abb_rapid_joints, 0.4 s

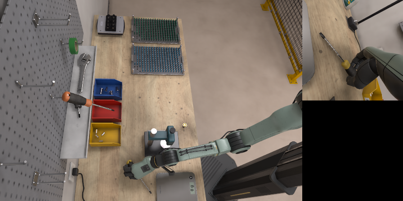R joints -55 13 76 -4 -40 -32, 460 513 21, 48 1 -88, 16 98 10, 38, tips 19 30 147, 27 86 149, 5 88 149, -16 87 146. Torso joints 833. Camera 325 700 1293, 25 -39 -89, -73 -68 10
MoveAbsJ [-55.3,13.2,76.2,-4.4,-39.5,-31.8], vmax, fine, tool0;
g_MoveTo 38.1;
Set_thumb [19.3,30.1,147.4];
Set_index [27.1,86.2,149.1];
Set_middle [5.2,88.3,149.0];
Set_ring [-16.1,87.4,145.6];
Set_torso [833.1];

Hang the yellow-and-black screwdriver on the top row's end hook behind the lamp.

MoveAbsJ [-55.2,13.1,77.3,-4.2,-40.4,-31.9], vmax, fine, tool0;
g_MoveTo 10.8;
Set_thumb [22.9,64.1,136.6];
Set_index [26.6,62.5,143.5];
Set_middle [5.2,73.7,146.4];
Set_ring [-16.1,81.0,145.6];
